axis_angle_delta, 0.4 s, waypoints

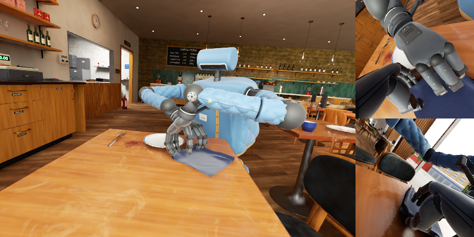R 478 166 27, -4 36 -93, -11 93 36, 40, tips 17 18 124, 26 75 125, 6 75 124, -15 76 121. L 570 177 29, -3 31 -95, -11 95 31, 40, tips 17 -18 124, 26 -75 125, 6 -75 125, -15 -75 121. Camera 991 597 279, -66 -72 -21, -75 66 7

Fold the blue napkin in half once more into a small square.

right position: 0.1 -0.5 2.0; rotation: -0.97 -0.26 0.01 2.5; gripper: 4.0; thumb: 0.0 0.0 0.0; index: 0.0 0.0 0.0; middle: 0.0 0.0 0.0; ring: 0.0 0.0 0.0
left position: 0.0 -0.4 2.1; rotation: -0.98 -0.17 -0.01 1.9; thumb: 0.0 0.0 0.0; index: 0.0 0.0 -0.1; middle: 0.0 0.0 0.0; ring: -0.1 0.0 0.0
